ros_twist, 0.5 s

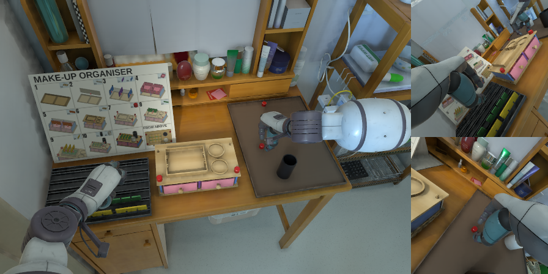R 684 -12 802, 3 0 -100, 99 -15 3, 15, tips 22 33 153, 23 83 155, 9 54 93. L 647 506 892, 40 -13 -91, -66 65 -38, 20, tips 21 -38 153, 29 -78 155, 5 -78 154. Base. Camera 223 442 1605, 55 -26 -79, -39 -92 4

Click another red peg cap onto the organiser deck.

right_twist: {linear: {x: 0.014, y: 0.002, z: -0.047}, angular: {x: 0.00, y: 0.00, z: 0.00}}
right_gripper: {position: 0.015}
right_thumb: {thumb_x: 0.000, thumb_y: 0.000, thumb_z: 0.000}
right_index: {index_x: 0.000, index_y: 0.000, index_z: 0.000}
right_middle: {middle_x: 0.000, middle_y: 0.000, middle_z: 0.000}
left_twist: {linear: {x: 0.000, y: 0.000, z: 0.000}, angular: {x: 0.00, y: 0.00, z: 0.00}}
left_gripper: {position: 0.020}
left_thumb: {thumb_x: 0.000, thumb_y: 0.000, thumb_z: 0.000}
left_index: {index_x: 0.000, index_y: 0.000, index_z: 0.000}
left_middle: {middle_x: 0.000, middle_y: 0.000, middle_z: 0.000}
cmd_vel: {linear: {x: 0.000, y: 0.000}, angular: {z: 0.000}}
